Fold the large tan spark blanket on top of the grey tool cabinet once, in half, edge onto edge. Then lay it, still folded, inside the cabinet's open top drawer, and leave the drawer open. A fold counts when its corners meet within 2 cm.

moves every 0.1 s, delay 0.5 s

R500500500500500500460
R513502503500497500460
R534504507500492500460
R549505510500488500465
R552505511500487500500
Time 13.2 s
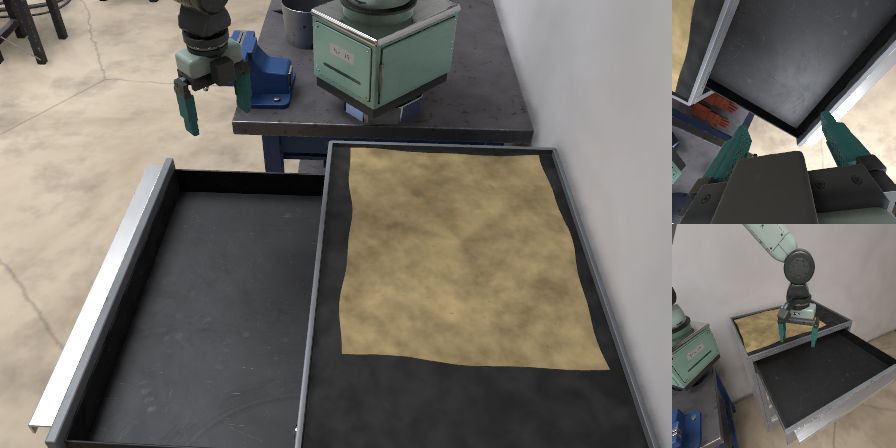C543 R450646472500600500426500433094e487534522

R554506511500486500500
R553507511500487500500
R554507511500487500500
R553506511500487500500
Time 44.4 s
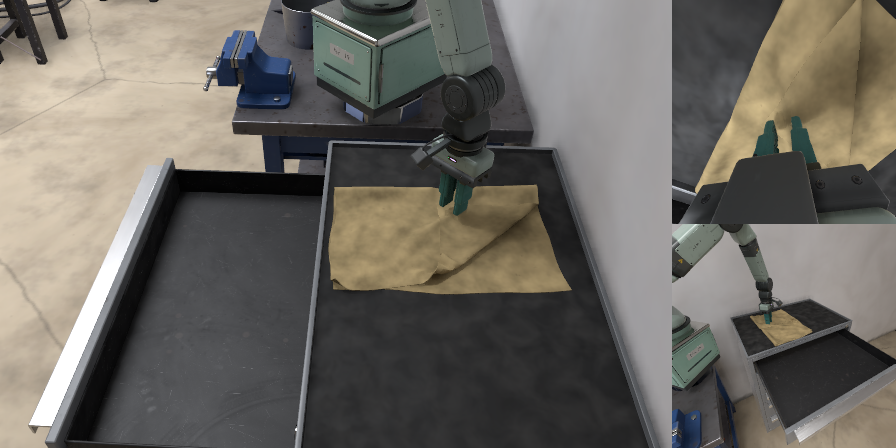C543 R552683456500600500568500427021e527553493

R500502500500500500490
R501502499500500500490
R501502499500500500490
R501502499500500500494
R501502499500500500494
R502502499500500500494
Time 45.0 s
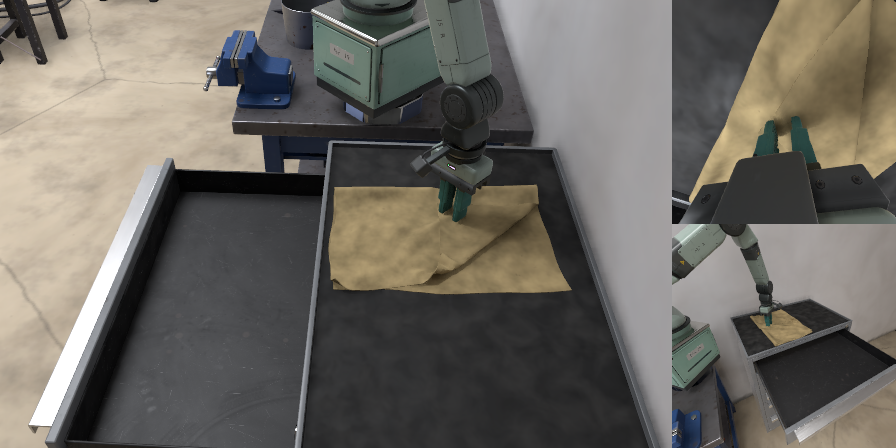C543 R552685456500600500568500427021e528556492

R502502499
R502501499
R503496497
R504489495
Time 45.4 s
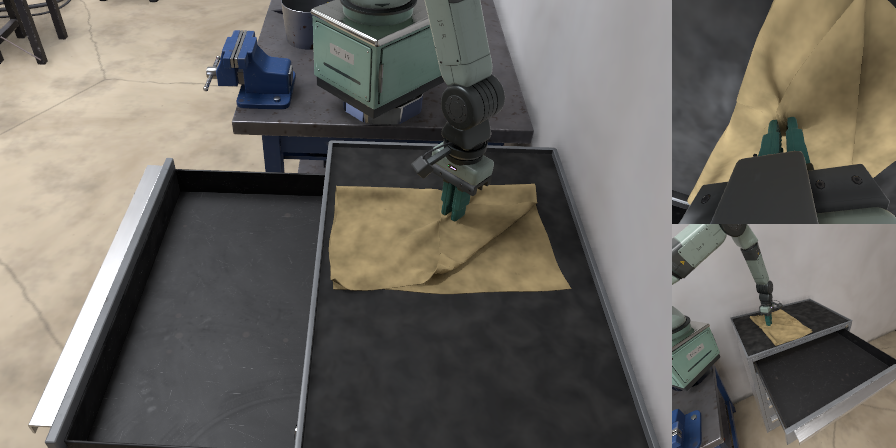C543 R553685456500600500568500427011e528556491

R506480493
R508476492
R506484494
R502494497
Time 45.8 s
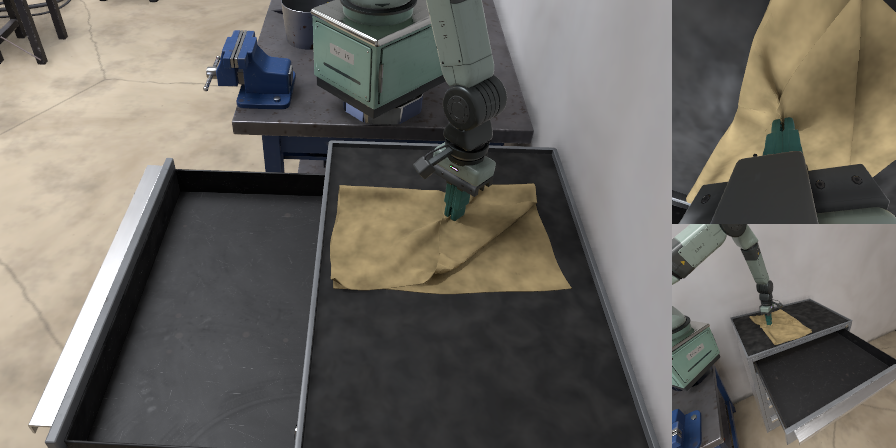C543 R553685456499600500568500427004e529557491

hold
hold
hold
R497508504
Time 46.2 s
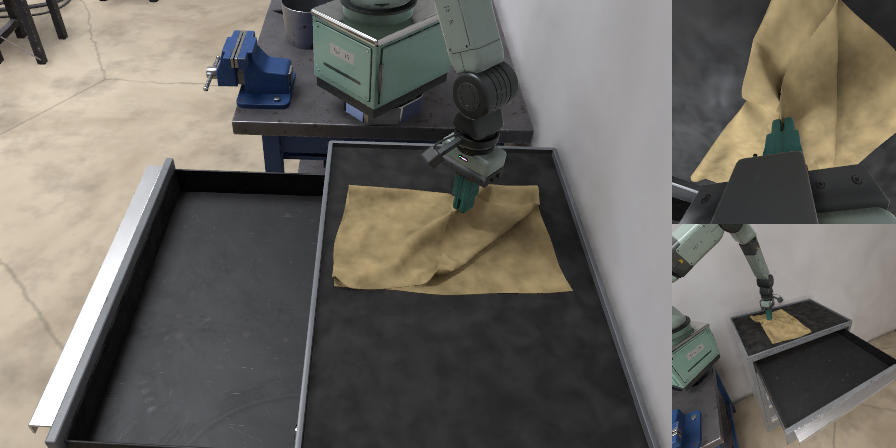C543 R556677453500600500568500427004e528553493

R494516507
R493518508
R494515507
R495512505
R497509503
R498505501
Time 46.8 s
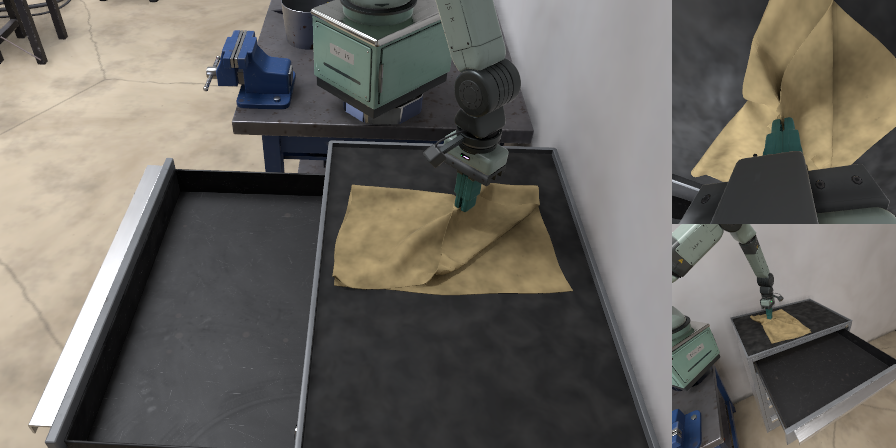C543 R556677453500600500568500427004e528553493

hold
R499502501
hold
R499502501500500500523
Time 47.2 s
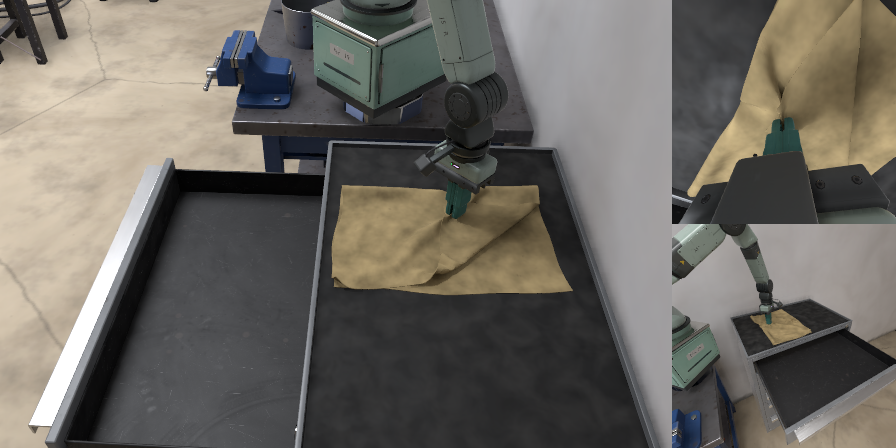C543 R553684456500600500568500427004e528556492

hold
R498502501
R498502502
R498502502
R498502502
R498502502
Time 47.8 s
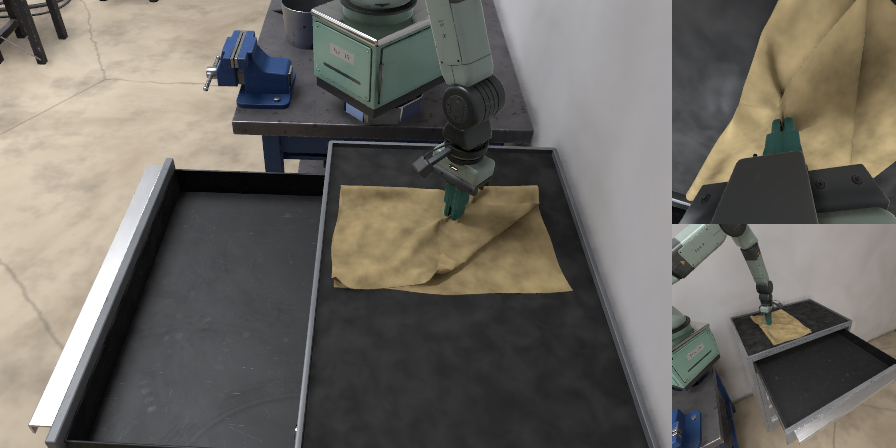C543 R553685456500600499568500427006e528556491

R498501502
R499499501
hold
hold
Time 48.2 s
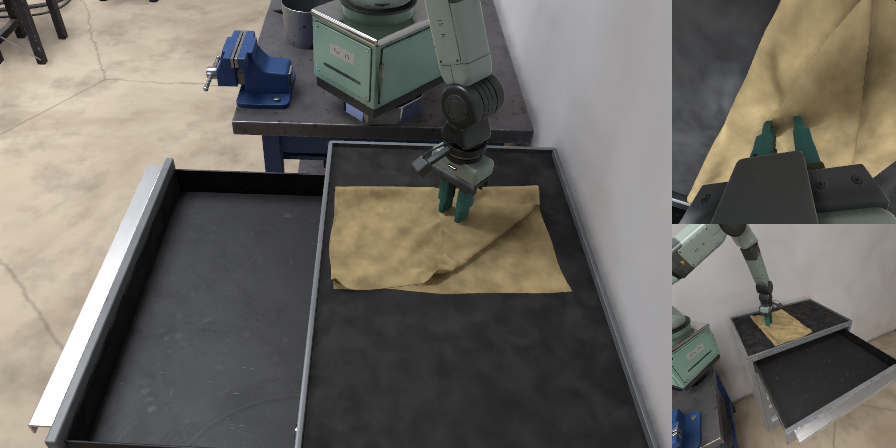C543 R553685456500600499568500427026e528556492

hold
R501500499500500500490
R501500498500500500490
R501500498500500500490
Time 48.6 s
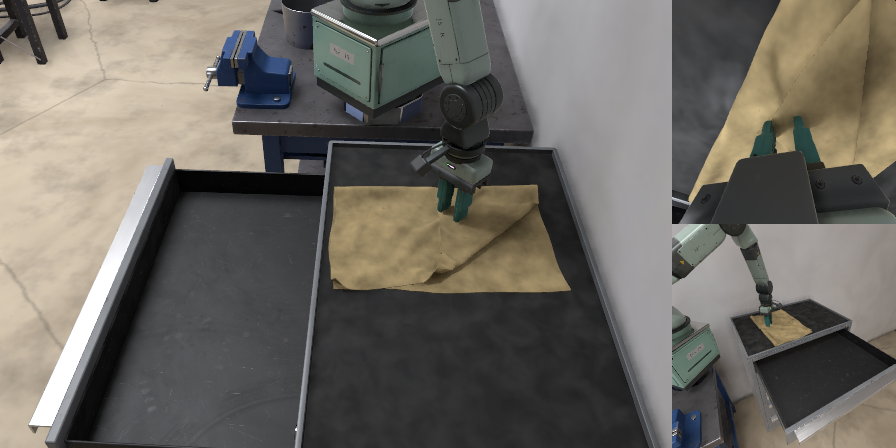C543 R552685457500600499569500427026e528556492

R501500499500500500491
R502500499500500500492
R502499498500500500492
R502493497500500500495
R503488497
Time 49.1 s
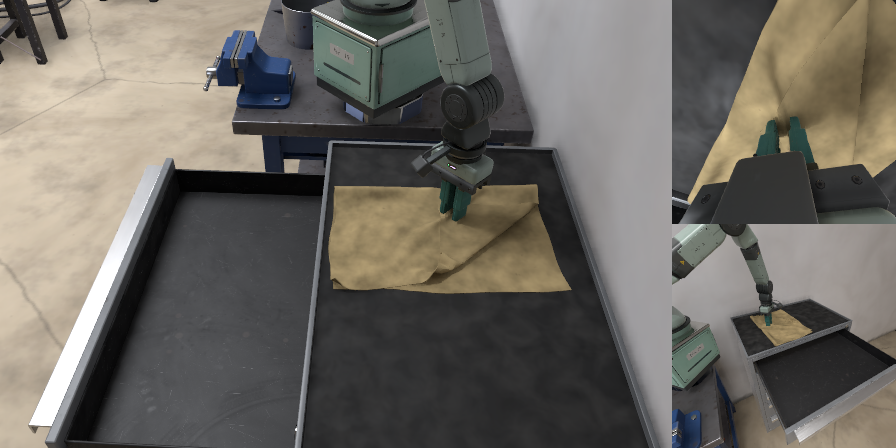C543 R552685456500600500568500427017e528556492

R502490497
R501496499
hold
hold
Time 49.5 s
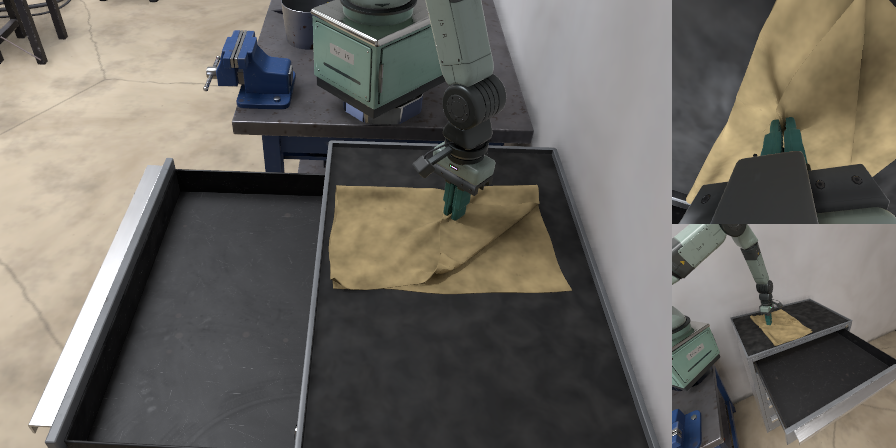C543 R553684456500600500568500427007e528556491

hold
hold
R506491494
R511482487
R514477484
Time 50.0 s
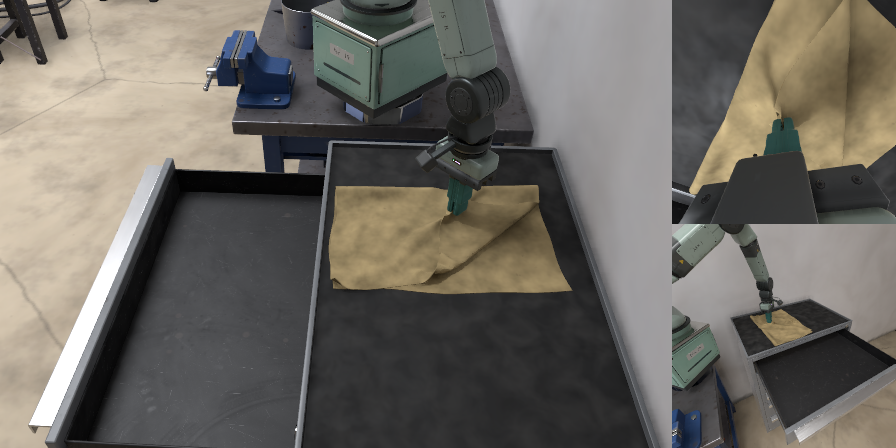C543 R554681455500600500568500427002e528554493

R514479486
R509487491
hold
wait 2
R511488488
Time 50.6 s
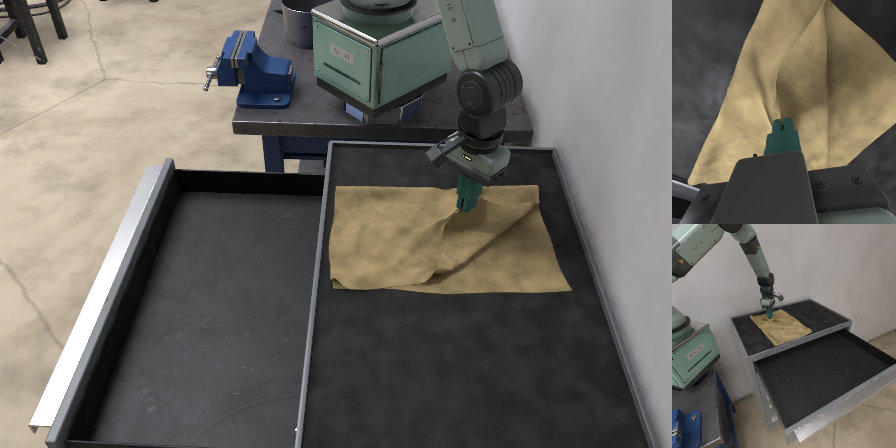C543 R557675451500600500568500427002e528553494

R523478475
R531478466
R530490466
R529506469
R526520472
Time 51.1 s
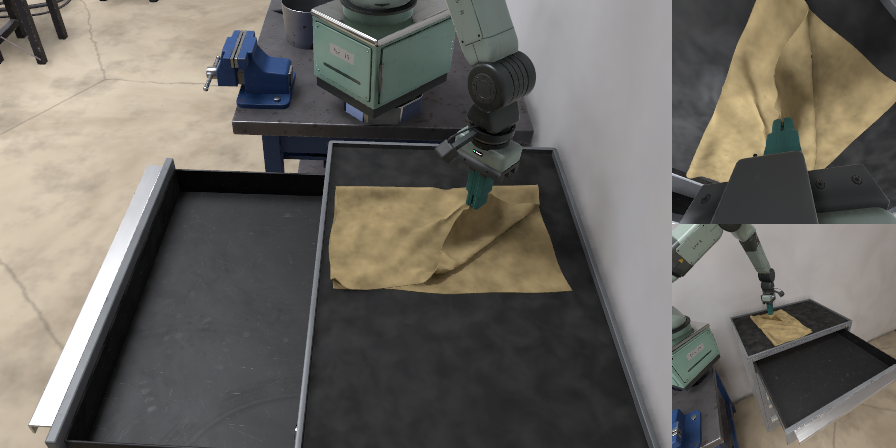C543 R560672448500600500568500427002e529552494

R523528475
R522529476
R519526480
R514521484
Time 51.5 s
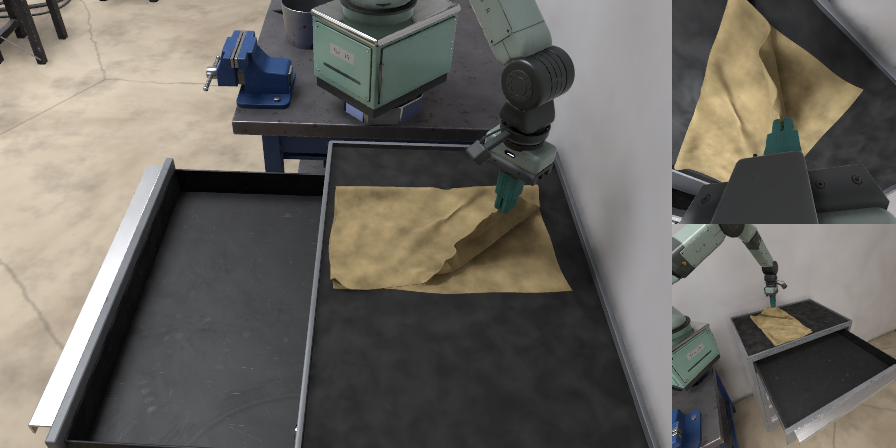C543 R570665437500600500568500427002e533557491

R512518486
R511516488
R507510493
R503504497
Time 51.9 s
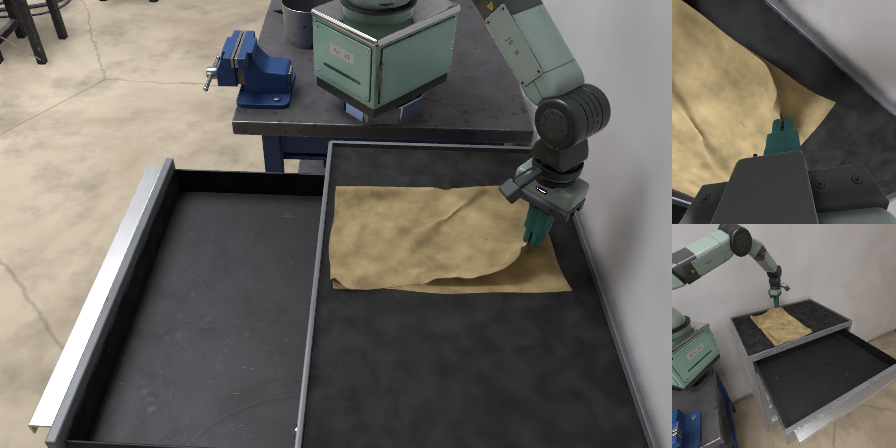C543 R581674426500600500568500427002e542574485

hold
hold
R500500499500500500526
R501500498
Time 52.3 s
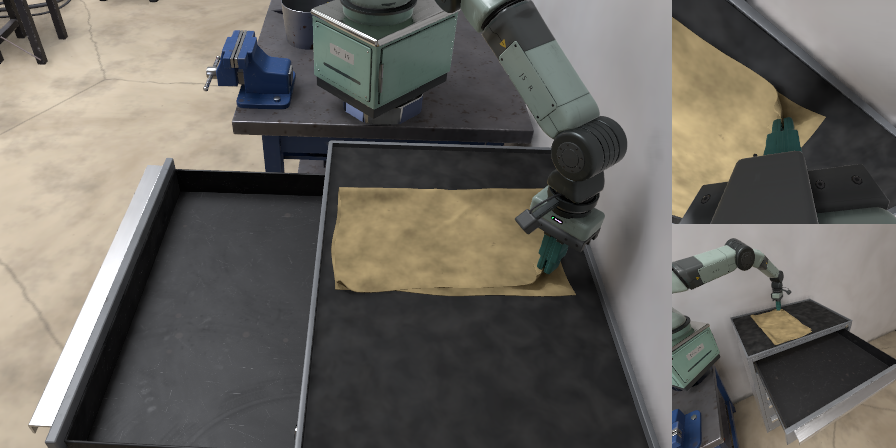C543 R586682420500600500568500427002e547587483

hold
R502501499499500499500
R503500496494500495500
R504500494489500491500
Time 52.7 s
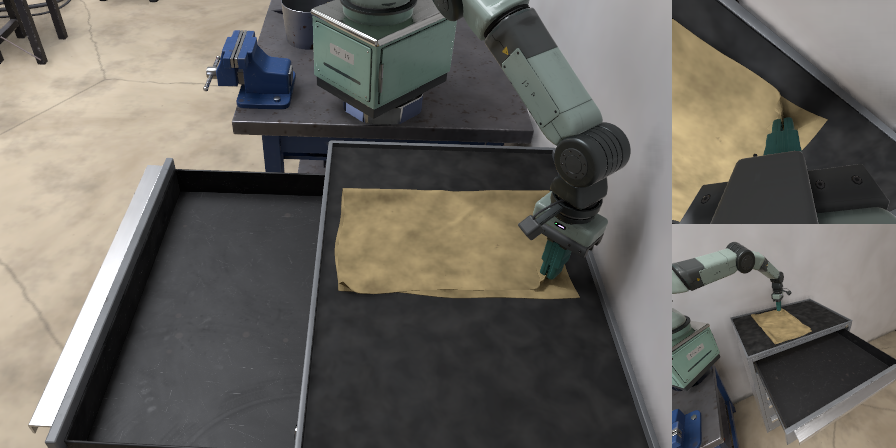C543 R587683420500600500568500427002e548589482

R505498493486500490500
R506498492487500490500
R508498490489500492500
R508498488490500494500
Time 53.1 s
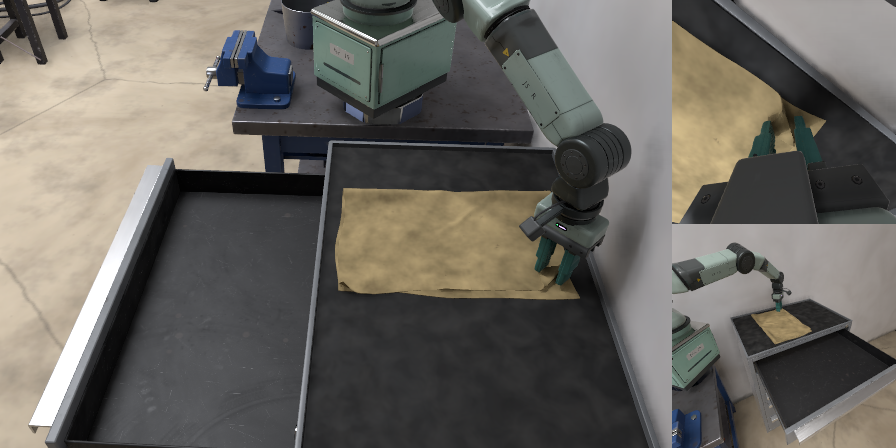C543 R588683419501600498568498427028e548590482

R510498488491500495500
R510498488491500495500
R510498487492501495500
R510497488492500495500
